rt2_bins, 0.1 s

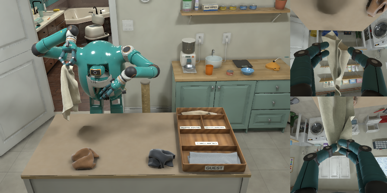R 560 -94 1301, 76 -8 -65, 10 100 0, 0, tips 0 -10 143, 12 7 145, -12 7 145. L 577 94 1096, 10 -78 -61, 99 6 8, 44, tips 0 31 146, 12 -31 147, -12 -31 147. Base. Camera 2011 377 1878, -87 -1 -48, 0 100 -3

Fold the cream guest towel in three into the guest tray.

0 128 128 128 128 128 128 255 128 128 128 128 128 128 128 128 128 130 123 127 116 130 128 169 128 128 128 128 128 128 128 127 128 128 128 128
